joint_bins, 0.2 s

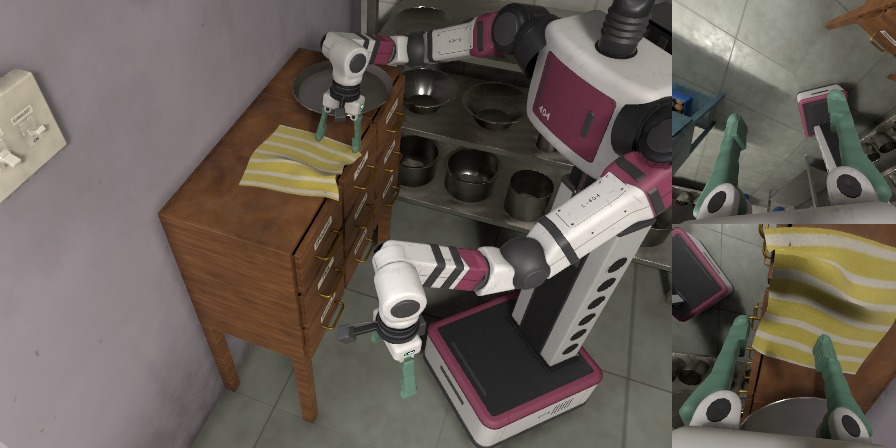R joints 20 55 96 -120 101 -33, 430 -353 965, 18 6 -98, 70 -71 9, 80. L joints 52 6 62 11 -112 13, 562 212 935, 0 0 -100, 0 -100 0, 100. Torso joints 797. Camera 813 621 1818, -24 -63 -74, -92 38 -3

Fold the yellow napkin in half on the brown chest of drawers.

133 125 121 133 128 125 203 128 128 127 128 129 128 255 128
